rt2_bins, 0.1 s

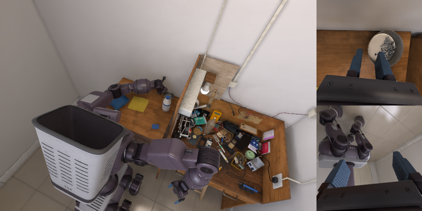R 131 -509 791, -40 29 -87, -71 -70 9, 94. L 846 -133 912, 44 -17 -88, -17 -98 11, 30. Camera -107 -393 2006, 58 18 -80, 39 -92 8

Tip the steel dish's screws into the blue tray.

0 128 128 128 128 128 128 0 132 127 121 128 128 128 174
